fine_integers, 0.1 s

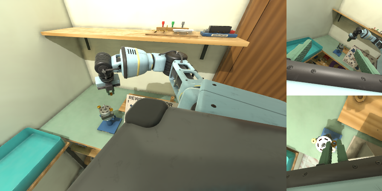R 481 -404 271, 25 -21 -94, -65 -76 0, 14. L 273 349 471, 62 -78 -7, -75 -62 21, 110. Base. Head -61 39. Camera 82 -75 633, 38 -68 -63, -87 -49 0
48141,-40407,27091,28086,-10278,4780,1374,27333,34919,47105,17733,-6307,14994,11000,0,0,0,-10631,6757

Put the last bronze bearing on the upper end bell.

49942,-36775,25944,27990,-10528,4791,725,27358,34925,47044,17735,-6292,14977,11000,-13,-4,-3,-10625,6759
